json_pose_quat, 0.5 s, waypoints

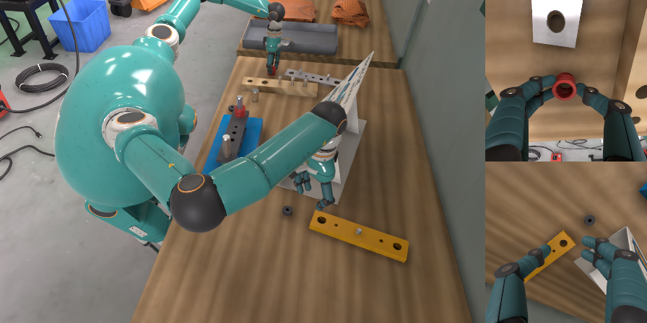R 490 -321 133, 0 0 -100, -43 90 0, 45, tips 0 -32 146, 12 31 147, -12 30 147. L 472 457 29, -1 0 -100, -36 -93 0, 27, tips 0 22 145, 12 -23 146, -12 -23 146. Base. Camera 310 -838 784, 2 70 -71, 100 -4 -1
{"right": {"position": [0.490, -0.321, 0.133], "rotation": [0.002, -0.218, 0.976, -0.002], "gripper": 0.045, "thumb": [0.000, -0.032, 0.146], "index": [0.012, 0.031, 0.147], "middle": [-0.012, 0.030, 0.147]}, "left": {"position": [0.472, 0.457, 0.029], "rotation": [0.000, 0.983, -0.183, -0.005], "gripper": 0.027, "thumb": [0.000, 0.022, 0.145], "index": [0.012, -0.023, 0.146], "middle": [-0.012, -0.023, 0.146]}, "base": [0.000, 0.000, 0.000]}

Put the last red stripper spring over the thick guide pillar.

{"right": {"gripper": 0.046, "index": [0.012, 0.032, 0.146], "middle": [-0.012, 0.031, 0.147]}, "left": {"position": [0.434, 0.335, 0.165], "gripper": 0.013, "thumb": [0.000, 0.011, 0.141], "index": [0.012, -0.014, 0.143], "middle": [-0.012, -0.014, 0.143]}}
